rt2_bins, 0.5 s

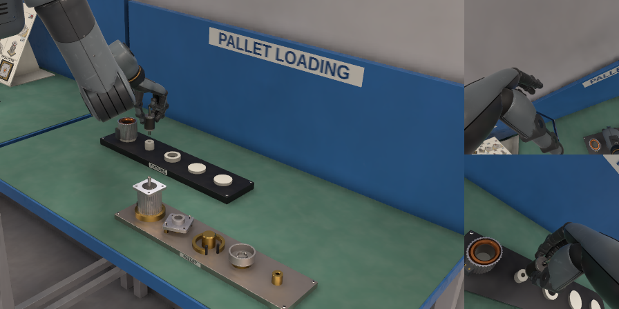R 550 -114 118, 0 1 -100, 94 -34 0, 22, tips 17 26 123, 25 65 125, 6 65 125, -13 42 56. L 578 -54 647, 0 0 -100, -100 0 0, 96, tips 17 13 122, 29 -106 123, 6 -107 125, -18 -107 121. Camera -696 -1005 769, 80 40 -45, 47 -88 5

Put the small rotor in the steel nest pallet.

0 121 113 132 128 128 128 236 128 128 128 128 128 128 128 128 128 128 128 128 128 128 128 128 128 128 0 128 128 128 128 128 128 128 128 128 128 128 128
